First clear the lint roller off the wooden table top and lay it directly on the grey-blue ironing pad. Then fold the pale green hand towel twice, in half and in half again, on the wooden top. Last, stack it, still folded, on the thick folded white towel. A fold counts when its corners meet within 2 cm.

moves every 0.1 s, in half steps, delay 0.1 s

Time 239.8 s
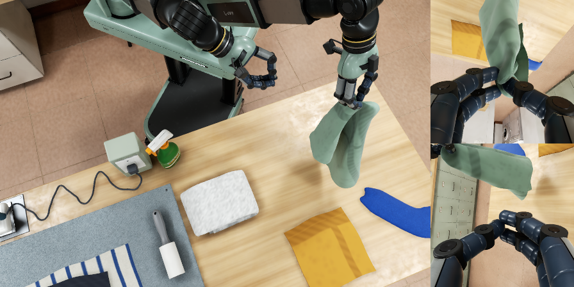C570 R531668355574566486435564460000t500495644i512505646m488503646e473639382 L578663337527590467579498561001t500509644i512489646m488492645e548624372

Ri500499500
hold
Rt500501500
hold
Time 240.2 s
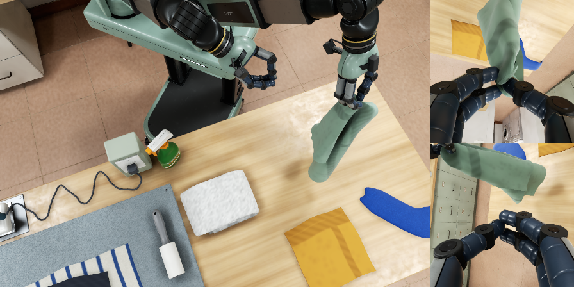C570 R531668355574566486435564460000t500495644i512505646m488503646e473639382 L578663337527590467579498561001t500509644i512489646m488492645e548624372

hold
hold
hold
hold
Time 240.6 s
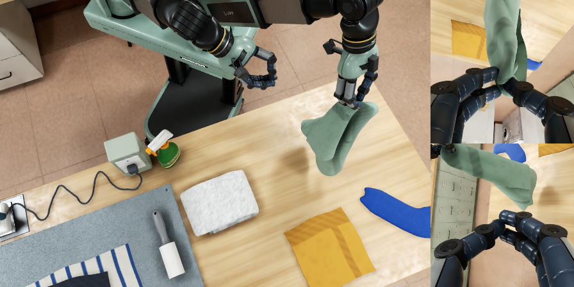C570 R531668355574566486435564460000t500495644i512505646m488503646e473639382 L578663337527590467579498561001t500509644i512489646m488492645e548624372

hold
hold
hold
hold
